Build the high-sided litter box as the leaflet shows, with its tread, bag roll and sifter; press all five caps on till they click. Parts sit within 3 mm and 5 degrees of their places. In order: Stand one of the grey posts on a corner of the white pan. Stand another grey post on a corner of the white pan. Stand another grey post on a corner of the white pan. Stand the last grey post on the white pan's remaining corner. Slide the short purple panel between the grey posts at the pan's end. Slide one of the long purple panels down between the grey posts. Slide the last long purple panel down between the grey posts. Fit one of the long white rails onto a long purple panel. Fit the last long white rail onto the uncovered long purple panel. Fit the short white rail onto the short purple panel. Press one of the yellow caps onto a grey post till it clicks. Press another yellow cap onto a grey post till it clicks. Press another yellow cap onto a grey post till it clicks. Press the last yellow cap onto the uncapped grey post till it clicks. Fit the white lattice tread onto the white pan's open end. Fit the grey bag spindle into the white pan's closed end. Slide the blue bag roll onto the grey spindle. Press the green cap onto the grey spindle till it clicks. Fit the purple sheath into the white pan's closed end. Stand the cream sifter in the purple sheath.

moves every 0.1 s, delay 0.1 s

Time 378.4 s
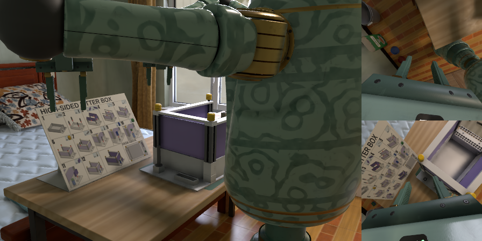C513 R481531538493587549599499517056e539467558 L439532429500600500596500527051e456489360

B496484501
B495482501
B494479500
B493476500
B492472501
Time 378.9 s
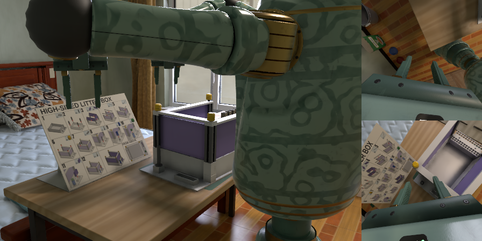C513 R488531546493587549599499517056e545467565 L446532437500600500596500528051e462489367

B492469501
B492467501
B491465501
B490462501
B489461501
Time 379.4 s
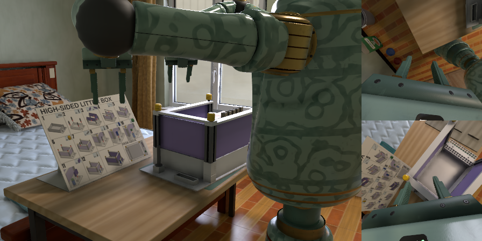C513 R500531560493587549599499517056e556467579 L458532451500600500596500528051e474489380

B488458501
B488455501
B488454501
B487452501
B487451501
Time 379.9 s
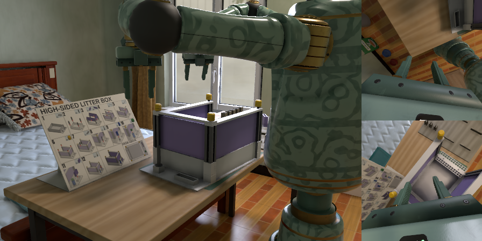C513 R516531579492587549598499517056e571467597 L475532470500600500596500528051e490489398

R502499500 B486450501
B486448501
B486447501
B486446501
B485445501
